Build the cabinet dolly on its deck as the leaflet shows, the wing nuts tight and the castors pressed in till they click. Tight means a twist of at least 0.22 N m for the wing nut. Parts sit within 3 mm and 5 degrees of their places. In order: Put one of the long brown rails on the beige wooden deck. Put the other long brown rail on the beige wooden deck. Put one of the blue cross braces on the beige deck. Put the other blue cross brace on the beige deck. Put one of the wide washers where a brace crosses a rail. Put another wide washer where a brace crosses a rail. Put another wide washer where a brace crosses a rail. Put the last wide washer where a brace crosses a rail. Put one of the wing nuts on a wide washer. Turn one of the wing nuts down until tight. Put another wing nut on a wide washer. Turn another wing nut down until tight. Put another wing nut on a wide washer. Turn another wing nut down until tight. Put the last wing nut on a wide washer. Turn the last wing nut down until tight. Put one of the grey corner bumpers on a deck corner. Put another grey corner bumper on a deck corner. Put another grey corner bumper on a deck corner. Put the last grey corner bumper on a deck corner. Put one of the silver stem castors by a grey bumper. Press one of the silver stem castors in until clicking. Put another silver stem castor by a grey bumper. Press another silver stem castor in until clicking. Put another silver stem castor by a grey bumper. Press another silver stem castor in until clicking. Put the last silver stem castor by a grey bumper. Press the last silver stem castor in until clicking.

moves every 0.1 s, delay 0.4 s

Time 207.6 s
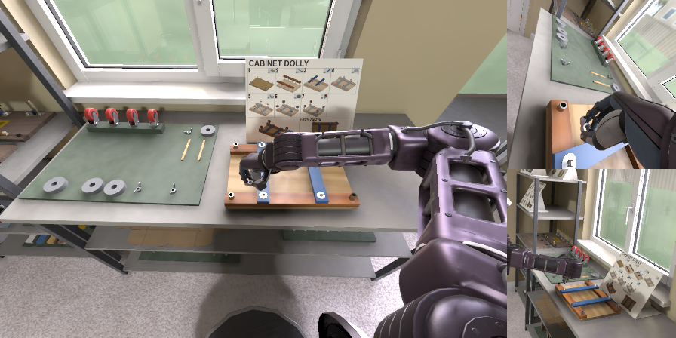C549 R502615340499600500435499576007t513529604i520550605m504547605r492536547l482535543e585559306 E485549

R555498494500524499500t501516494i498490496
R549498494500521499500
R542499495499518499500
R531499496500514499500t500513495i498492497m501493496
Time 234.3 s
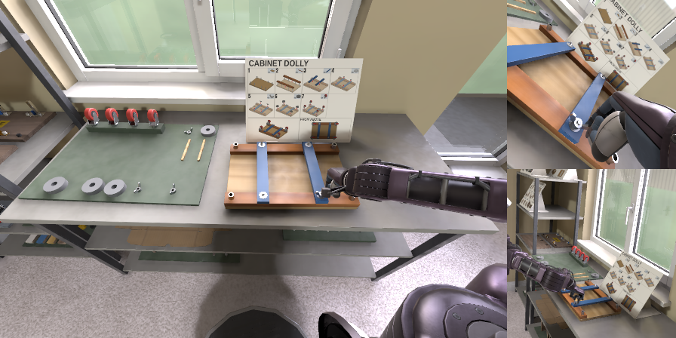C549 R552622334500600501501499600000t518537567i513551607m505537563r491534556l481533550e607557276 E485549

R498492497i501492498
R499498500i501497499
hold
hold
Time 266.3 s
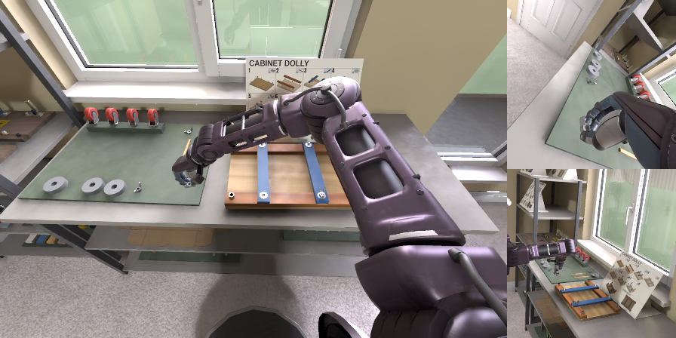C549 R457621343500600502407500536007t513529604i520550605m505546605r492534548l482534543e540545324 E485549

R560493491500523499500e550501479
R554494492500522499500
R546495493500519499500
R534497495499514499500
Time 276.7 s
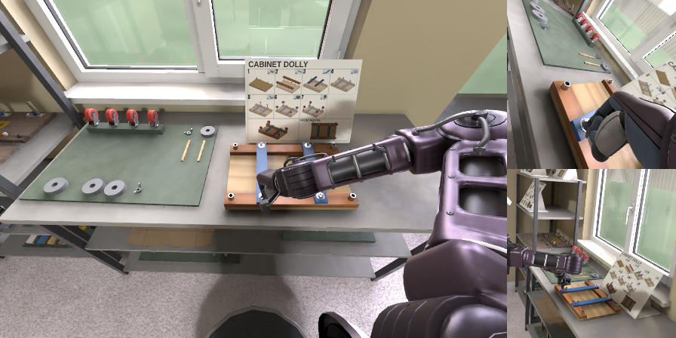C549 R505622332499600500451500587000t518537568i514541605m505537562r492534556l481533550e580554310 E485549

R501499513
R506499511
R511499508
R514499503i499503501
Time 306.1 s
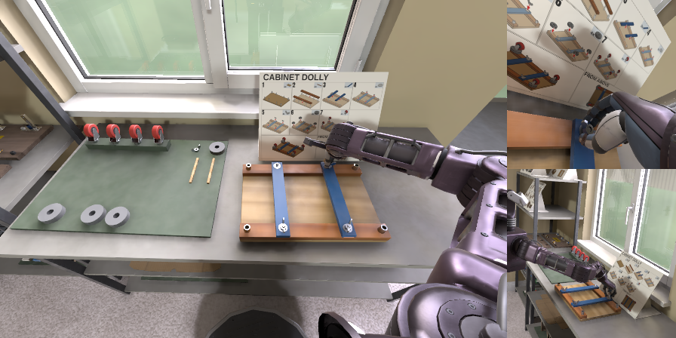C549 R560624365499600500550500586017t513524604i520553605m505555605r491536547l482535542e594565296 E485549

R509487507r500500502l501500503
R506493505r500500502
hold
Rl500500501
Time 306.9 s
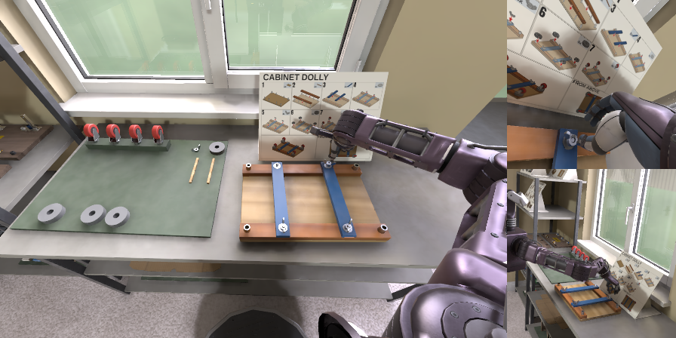C549 R563617368500600500550500586022t513522604i520557605m505557605r492534556l482533550e595563296 E485549

Rt542538479i502549487m499551496r497523541l496508527
Rt529549467i501549479m498560483r494567539l488538537
Rt503548463m498542482r494584514l483566519
Rt490532475i500516487m499520487l486560499
Rt494513488i500505496l493534487
Rt499499501i497491509m500493505r500505496l500510493
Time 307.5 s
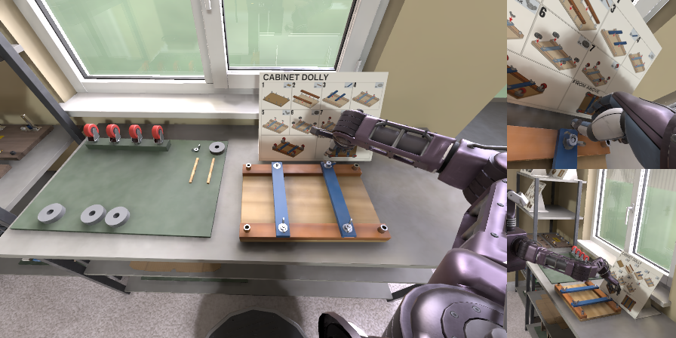C549 R563617368500600500550500586034t552547594i522594600m505592608r490539584l483534566e595563296 E485549

Rt498488508i492464522m499459515r501477512l501496503
Rt489477511i492439522m500424498r504435507l506467512
Rt478467507i496435511m501427470r505423480l513439496
Rt473463497i499457501m502454458r505443458l514442472
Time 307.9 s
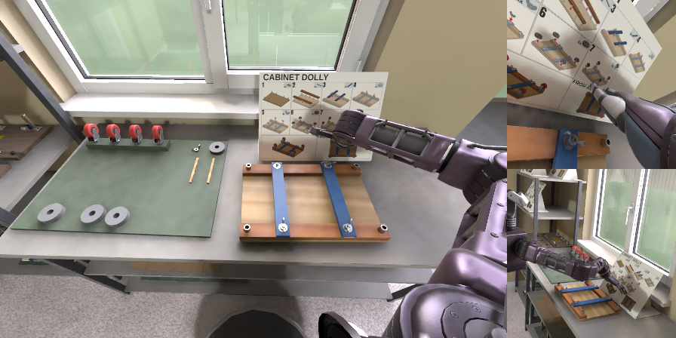C549 R563617368500600500550500586023t551585563i522618584m504623592r485616587l465598577e595563296 E485549

Rr502477460l506465466
Ri500493498r501496480l504491475
Rt494494498i501495499m500499496l503500493
R500501499t497499499i500498499l501500496
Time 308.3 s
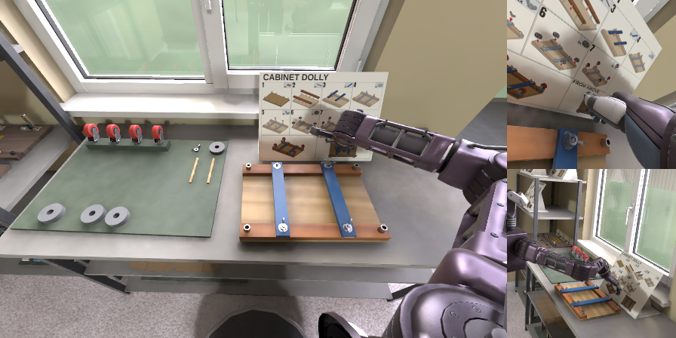C549 R563617368500600500550500586000t535560574i514555608m504543583r490544586l477553584e595563296 E485549

R500507499t498499499i500498499l501501498
R501512498t499499499
R500512498t499499499i500501500
R501508497i500501500
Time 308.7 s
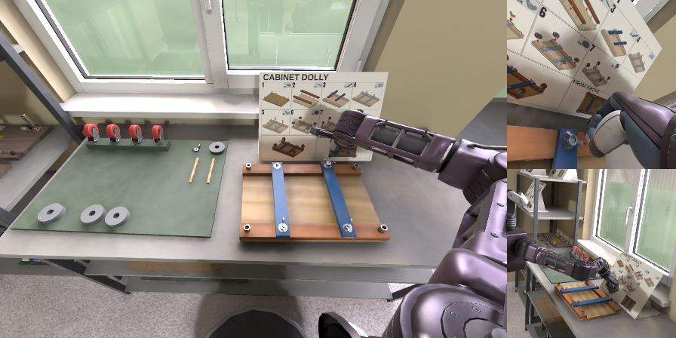C549 R563617368500600500550500586000t520538569i514542605m505537563r492534556l481532552e595563296 E485549

R502504494i500501500
R504501489
R501499485i500501500
R497499484
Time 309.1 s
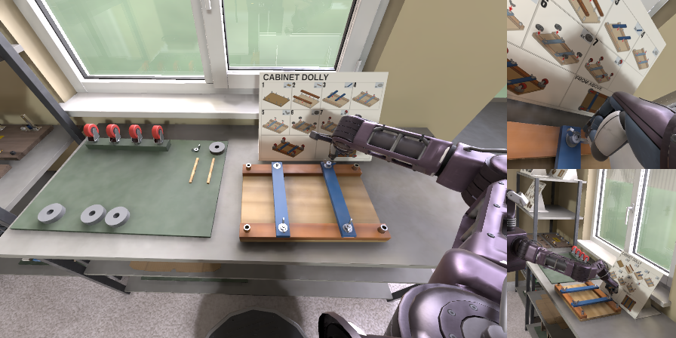C549 R564621368500600500550500586000t518537568i515539604m505537563r492534556l482533550e595564295 E485549

R492500486
R488500490
R486499496
R485499502i500501500
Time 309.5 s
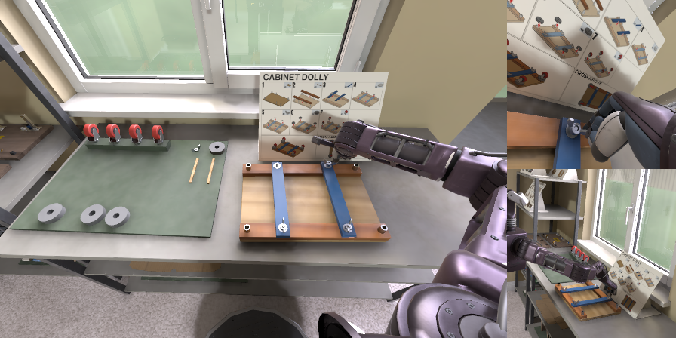C549 R565622363500600500550500586000t518537568i515539604m505537563r492534556l482533550e597563292 E485549

R486500507
R489500511
R492500514
R497500516i499504501
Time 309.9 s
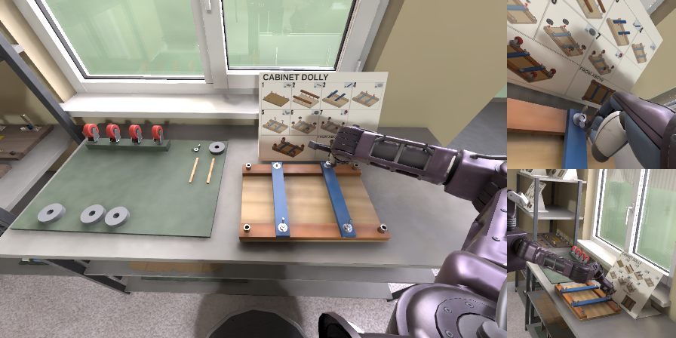C549 R560622360500600500551500586000t518537568i515539604m505537563r492534556l482533550e596564294 E485549

R502500516
R506500513
R510499508i499506502
R512499504i498507502
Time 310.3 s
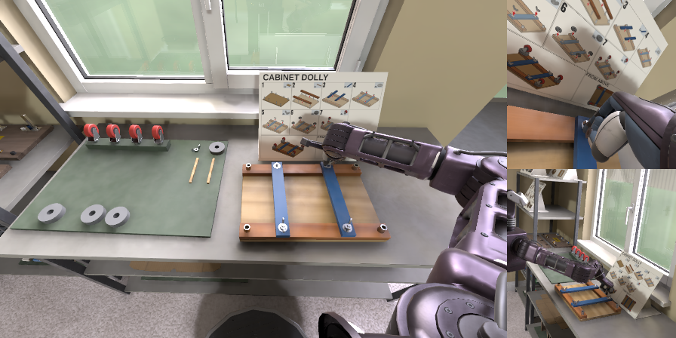C549 R557623365500600500550500586000t518536568i515537603m505537563r492534556l482533550e593566298 E485549

R513499498i498507502
R512499493i499505501
R511499488i499505501
R507499485i499506501
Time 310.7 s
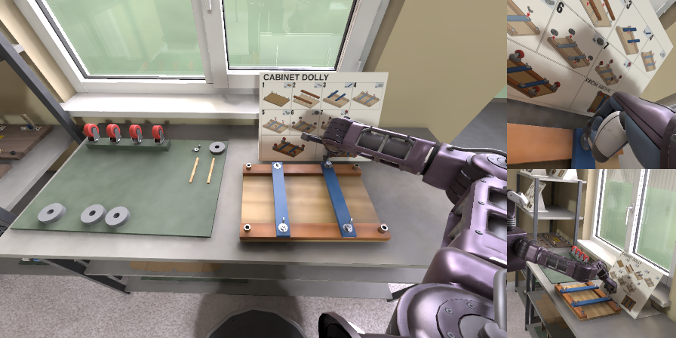C549 R560622370500600500550500586000t518536568i515538604m505537563r492534556l482533550e593566298 E485549

R503499483
R498500483i499504501
R493500486
R489500489
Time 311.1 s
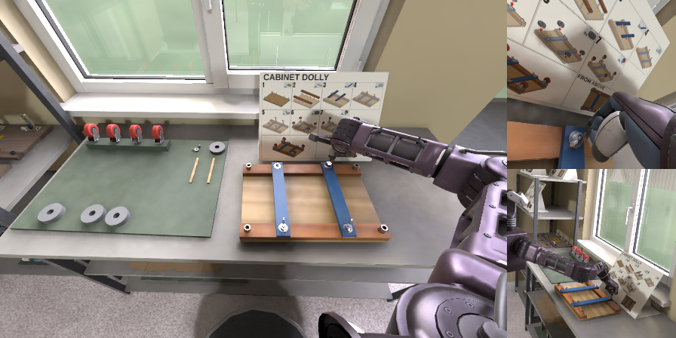C549 R564622367500600500550500586000t518537568i514540604m505537563r492534556l482533550e596565294 E485549

R487499494i500500499e497499504
R486499500i500498499e494499508
R486500506i500497499
R487500510i500498499
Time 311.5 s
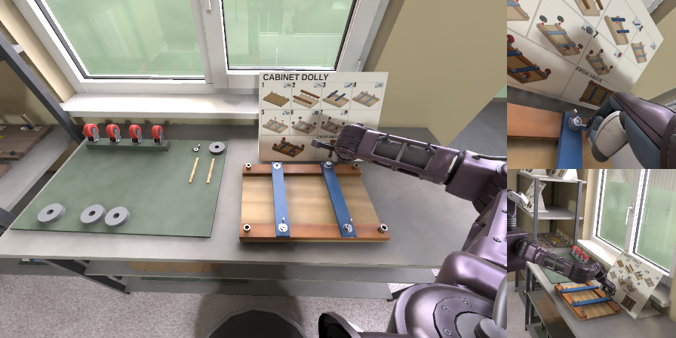C549 R563622361500600500551500586000t518537567i514545606m505537563r492534556l482533550e597564292 E485549

R490500513i500499499
R493500516i500500499
R498500516i500501500
R505500515i499502500
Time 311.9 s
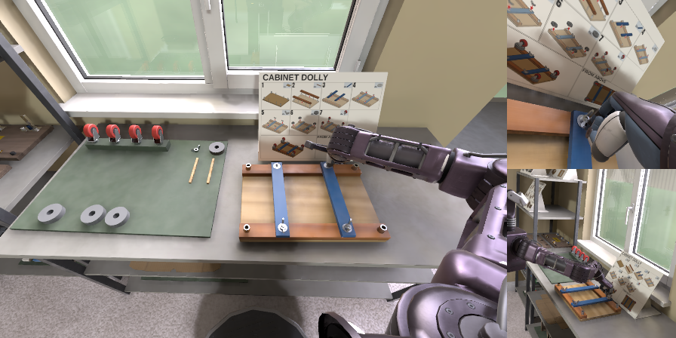C549 R559623362500600500551500586000t518537567i514542605m505537563r492534556l482533550e594565296 E485549

R510499510i499503500
R512499505t500501500i499504501
R513498499i499506502
R512498495i498507502
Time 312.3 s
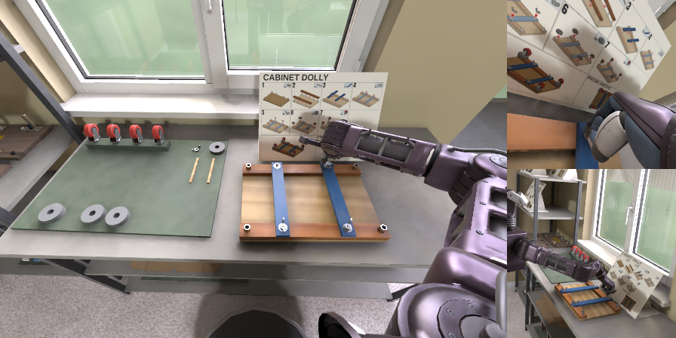C549 R558623368500600500550500586000t518536568i515537603m505537563r492534556l482533550e592566299 E485549

R510499490i498507502
R507500486i498508502
R503500484i498508502
R500500485i498508501
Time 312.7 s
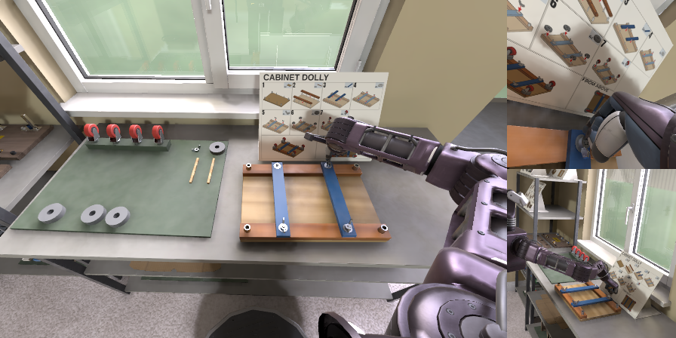C549 R562623369500600500550500586000t518537568i515537604m505537563r492534556l482533550e594565297 E485549

R498499490i499505500
R498499495i499502500
Ri499502500
hold
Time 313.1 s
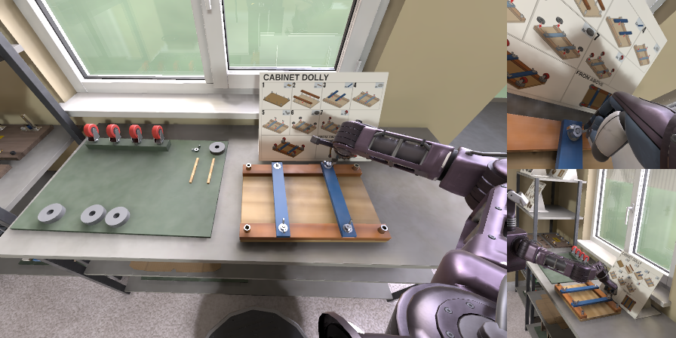C549 R564623364500600500550500586000t518537568i514544606m505537563r492534556l482533550e597564293 E485549

Ri499501499
R498499498i500500499
R496500494i500500499
R493500491i500499499
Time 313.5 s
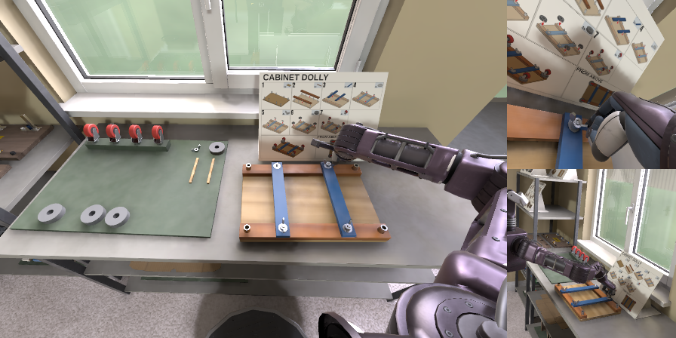C549 R564623363500600500550500586000t518537568i513546606m505537563r492534556l482533550e597564292 E485549

R489499493i500499499
R487499497i500498499
R486500503i500498499
R486500508i500497499
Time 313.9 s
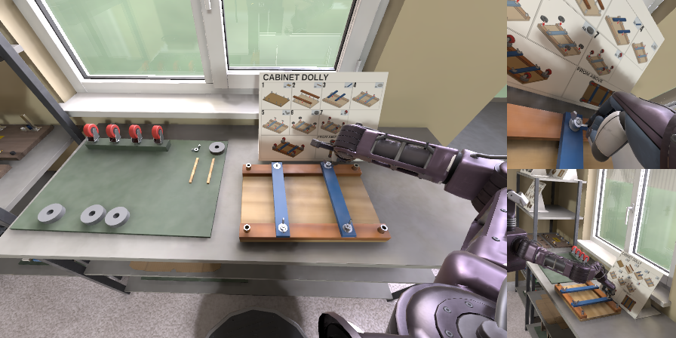C549 R563623362500600500550500586000t518537568i513546606m505537563r492534556l482533550e597564292 E485549

R489500513i500498499
R493500516i500499499
R497500517
R503500516i499502500
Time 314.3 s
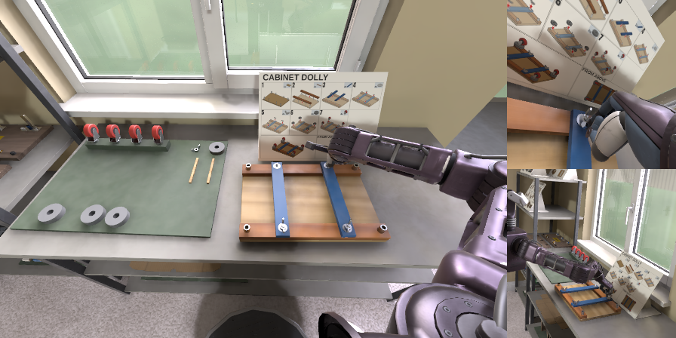C549 R559623361500600500551500586000t518537568i514543605m505537563r492534556l482533550e595565295 E485549

R508499512
R511499507i499504501e502495499
R513498501i499506501
R513498496i499506502
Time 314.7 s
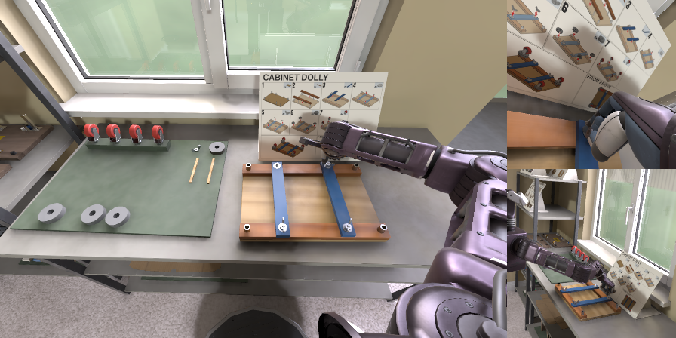C549 R557623367500600500550500586000t518537568i515537604m505537563r492534556l482533550e592566298 E485549

R511499490i498507502
R509499487i498508502
R505499484i498508501
R501500483i499507501
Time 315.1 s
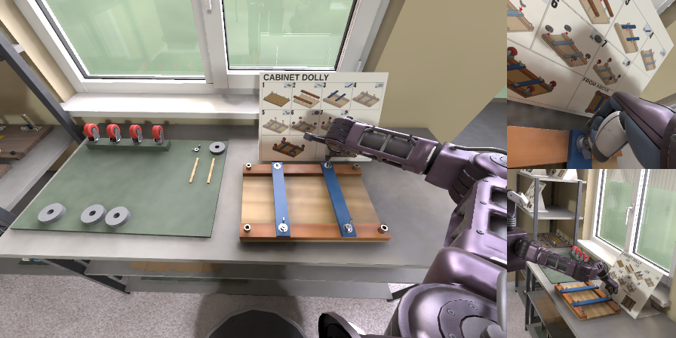C549 R562623369500600500550500586000t518537568i515538604m505537563r492534556l482533550e594565297 E485549

R496500484i499504500
R491500487
R488500492i499502500
R486500497i499501500
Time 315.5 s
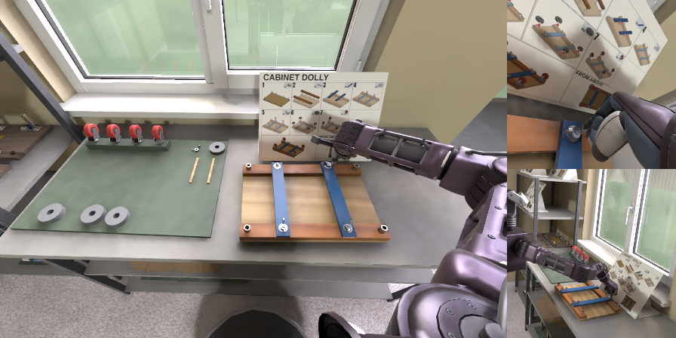C549 R565623365500600500550500586000t518537568i514544606m505537563r492534556l482533550e597564293 E485549

R485500502
R485500507i500500499
R488500513i500500499
R492500516i500500499
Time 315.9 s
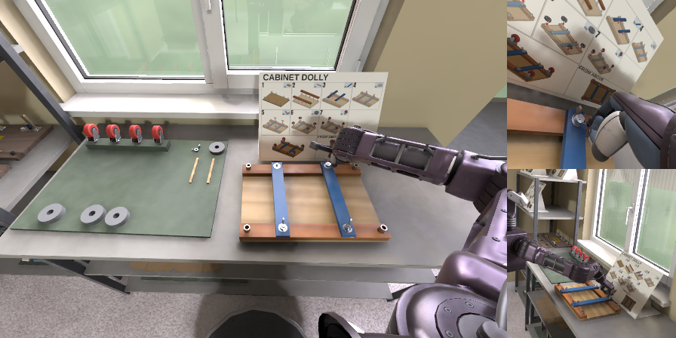C549 R562623360500600500551500586000t518537568i513546606m505537563r492534556l482533550e597564293 E485549

R496500517
R501500516i499505501
R507500513i499506501
R510499508
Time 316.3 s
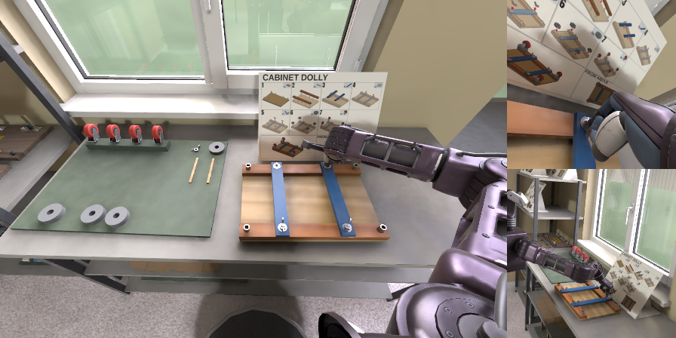C549 R558623364500600500551500586000t518537568i514541605m505537563r492534556l482533550e593566297 E485549

R513499503i499507501
R513498498i498507502
R512499492i498508502
R510499488i498508501
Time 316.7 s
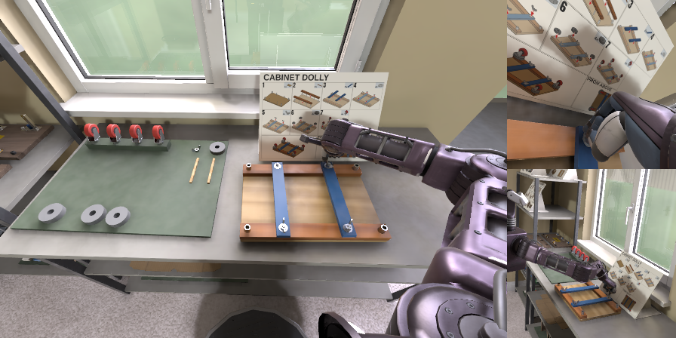C549 R559624369500600500550500586000t518537568i515539604m505537563r492534556l482533550e592566298 E485549

R506499485i499505501
R502499483i499505500
R496500484
R492500487i499503500
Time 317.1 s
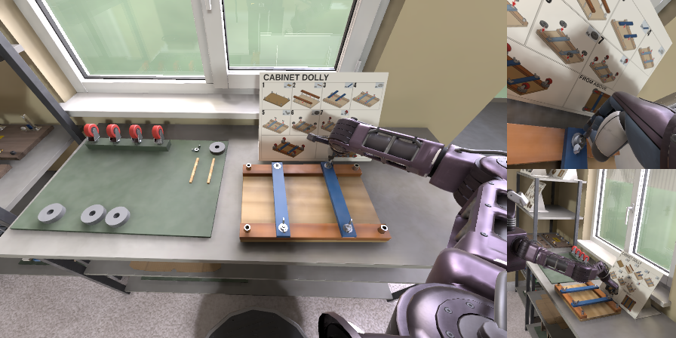C549 R564623368500600500550500586000t518537568i514543605m505537563r492534556l482533550e595565295 E485549

R489500492
R488499496i499502500
R491498499
R493496500
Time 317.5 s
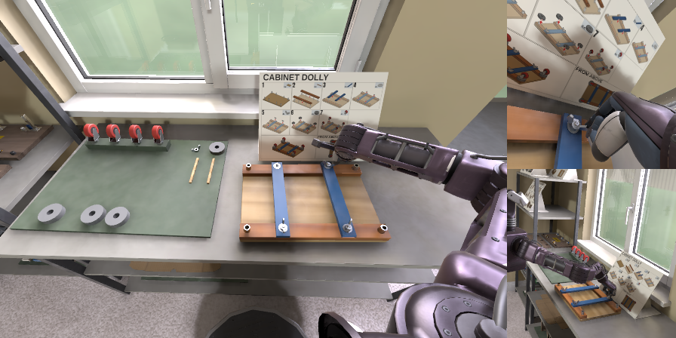C549 R564623362500600500551500586000t518537568i513546606m505537563r492534556l482533550e597564292 E485549

R495487500i500499499
R495480500i500497499
R496484499i500495499
R499493499i501494498
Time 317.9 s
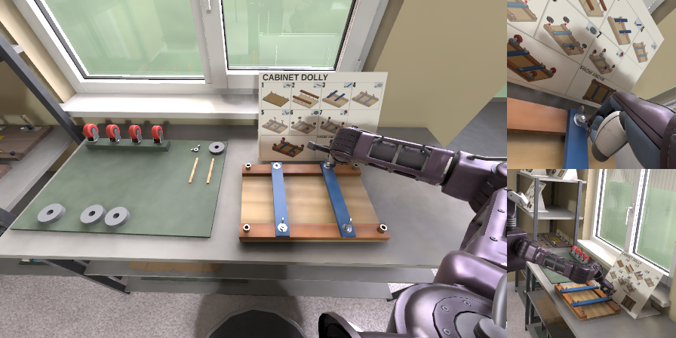C549 R561623361500600500551500586000t518537568i513549607m505537563r492534556l482533550e596565293 E485549

hold
hold
hold
Ri500498500
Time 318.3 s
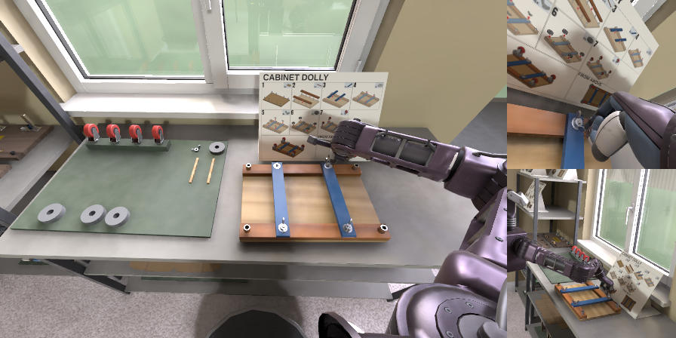C549 R561618360500600500551500586000t518537568i514544606m505537563r492534556l482533550e597563293 E485549

Rt500500503i500502501m500500501
Rt499497517i499515504m500501511
Rt497482533i500528504m499514531
Rt496462533i504540500m500534539
Rt496458521i504532498m500546530
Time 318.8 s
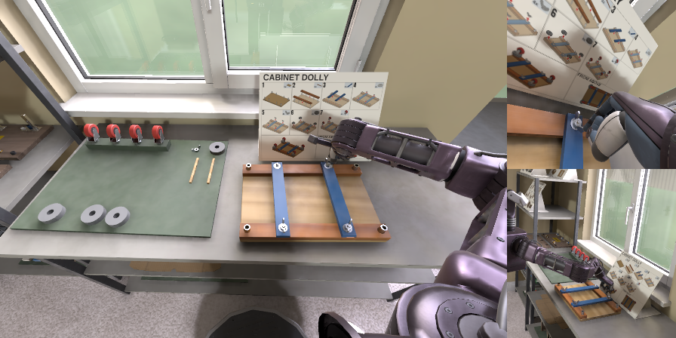C549 R561618361500600500550500586000t518537568i515540604m505537563r492534556l482533550e597563293 E485549

Ri505524496m501540514l501500500
Rt499483498m501524502
Rm501511500
hold
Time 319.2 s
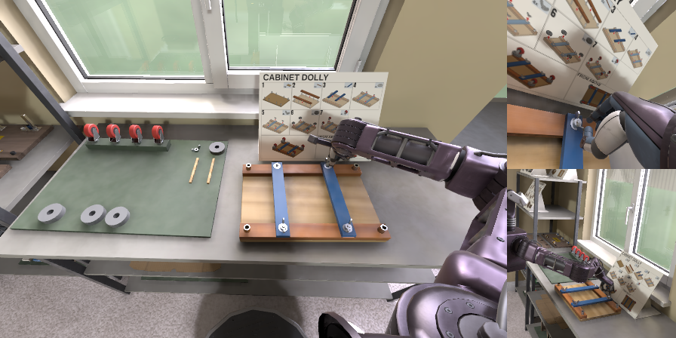C549 R561618361500600500550500586037t514514603i516571608m504556599r492534556l482533550e597563293 E485549

hold
hold
hold
hold
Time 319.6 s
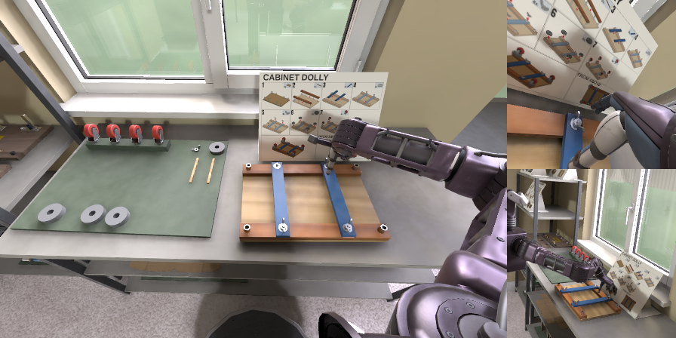C549 R561618361500600500550500586081t513491603i519589604m505589605r492534556l482533550e597563293 E485549

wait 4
R499500500500498500500t500502501i500499501m500499500
R499500501500487500500t500517502i500488501m500488500
R500500502500474500500i500488501
R500500501500467500500i501488500m500489499
R500500501500466500500t500509500i501490500m500489500
R499500502500466500500t500511500i500489500m500488500
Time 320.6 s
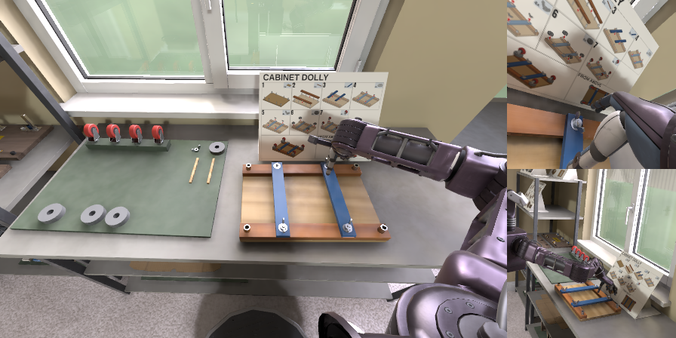C549 R561618361500600500544500590081t513493604i519585605m505587606r492534556l482533550e598563292 E485549

R499500502500466500500t500513499i500488500m500488500
R500500502500466501500i500489500m500488500
R499500502500466501500i500492500m500491500
R499500502500466500500t501508499i499495499m500495499r500500499l500500499e498497505
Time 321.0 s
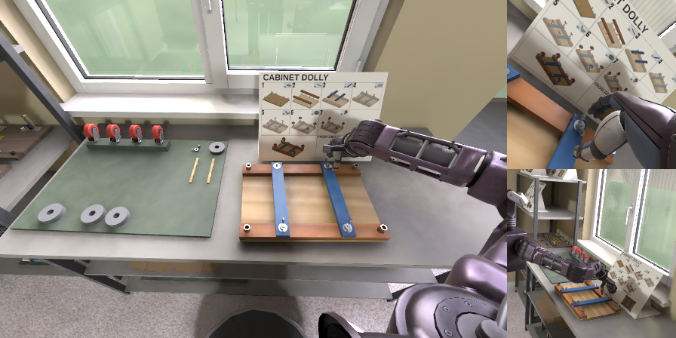C549 R561618362501600500498500600048t513510605i520570606m505571606r492534556l482533550e602561286 E485549

R499500503501466500500t500501501i500496500m500496500r500501500l500499500
R499500503501466500500t500502501i500497500m500496500r500501500l500499500
R499501501500465500500t500505499i500496499m500496499r500501500l501500500
R499500501500465500500t502523492i499488497m499488496r500500498l500501498
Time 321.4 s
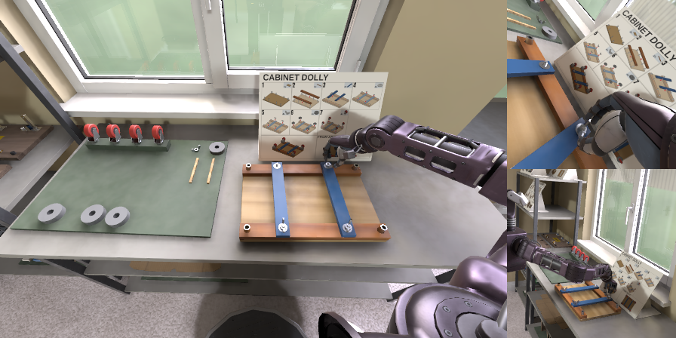C549 R561618363500600499451501587026t513520604i520559605m505559605r492534555l482533550e602560286 E485549

R499500502500466500500t500501500i501500500m500499500r500499500l500501500
R498500502500467500500t499495501i500503501m500502501
R498501502500469500500
R499504501500476500500
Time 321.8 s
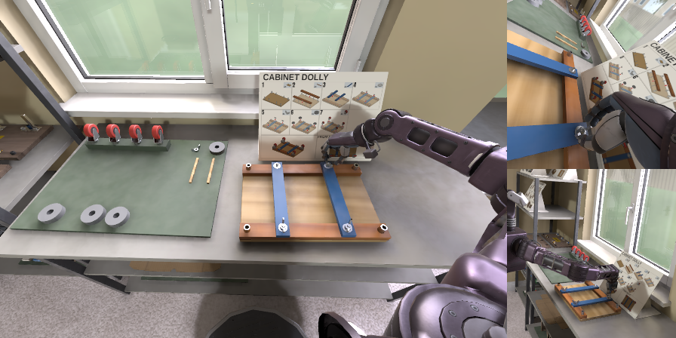C549 R561619364500600500416500555012t513528603i520553604m505553604r492535555l482533550e599562291 E485549

R499507500500483500500
R500512500500491499500
R500514499
R500510499
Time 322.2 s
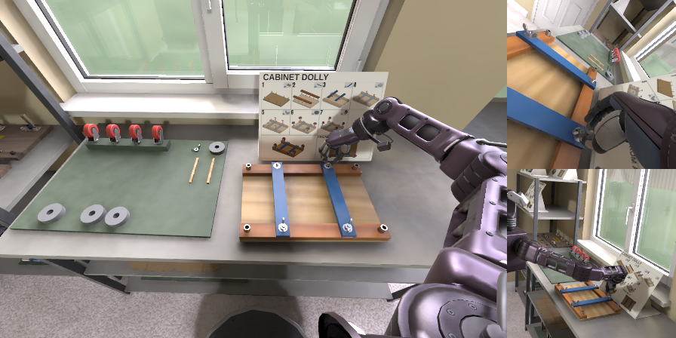C549 R561619365500600500401500515019t512524604i520555605m505555605r492533555l482533550e591565299 E485549

hold
hold
hold
R499499499501513500500t501503500i500499500m500499500
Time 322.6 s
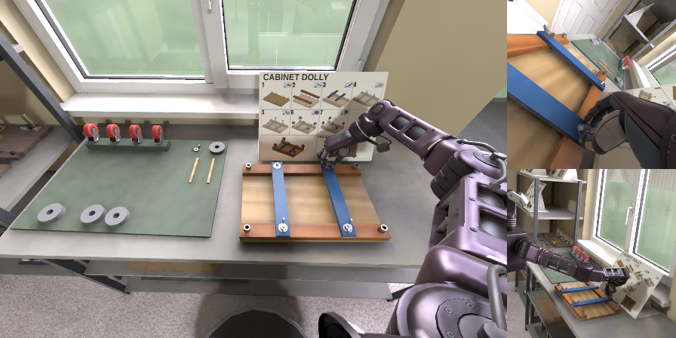C549 R561624365500600500400500507019t512524604i520556605m505555605r492533555l482533550e588568302 E485549

R499499499501527500500t502515496i499493498m500493498r500501499l500500499
R500499499500534500500t501505499i500497499m500498499r500501500l500499500e522490478
R499499499500535501500t502517494i499491498m500492497r500500498l500500498
R499499500500534500500t503527487i499488496m499485493r500500498
R500499500500534500500t505531483i498486494m498481491l501500498
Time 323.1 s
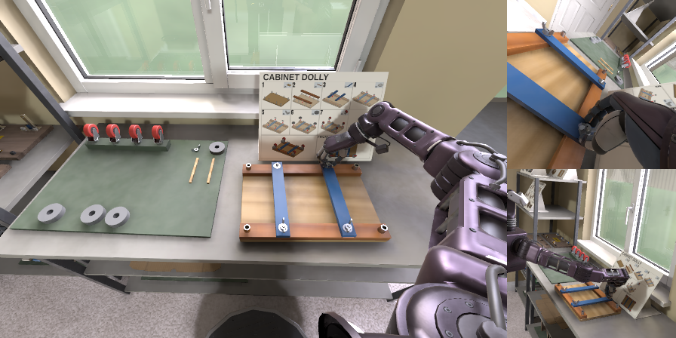C549 R561625365500600500402500519018t513525604i519555605m505555605r492533555l482533550e592567298 E485549

R500499501501535500500t505529485i498487495r500500498l501501498
R500500502501535500500t505525488i498489496m500483492r500500498
R501501502500534500500t504518491i499493497m504487494r500500498l501500498
R502501502500534500500t504513495i500497499m503490496r500500498l500500498
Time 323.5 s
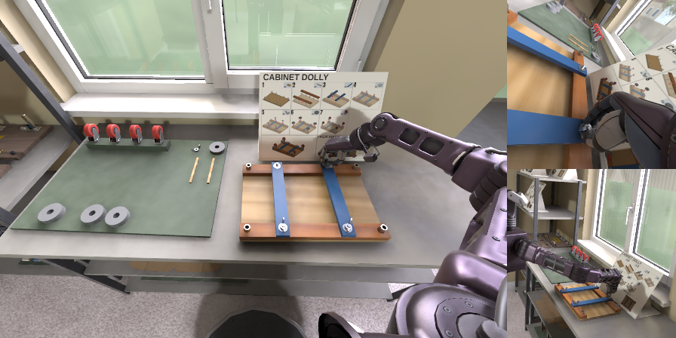C549 R561625365501600499422501563009t512530603i519550604m506554605r492534553l482533548e599563291 E485549

R502502502500535499500t503507497i500501500m499494497r500500498
R503502502501536499500t503503499i500503501m498496498r500500498l500500498
R504502501501536499500t504500501i501505502m499497499r500500498
R504501501500536499500t505498501i501505502m499497499r500501498l500501499
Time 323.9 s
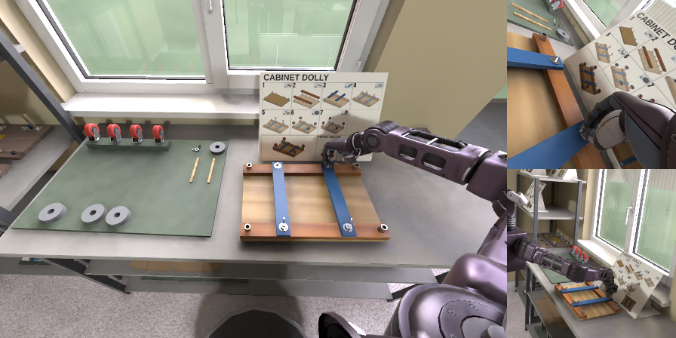C549 R560624365500600499460501592001t510535602i519545603m506552604r492534551l483534546e601561288 E485549

R504502500499536499500t505497501i501504501m499498499r500501499e489503515
R504502499500534499500t505496502i500503501r500501501l500501501
R504502499500526499500t506495502m498498499r500500502l500500502
R504502498499519499500t507497501r500500503l500499502
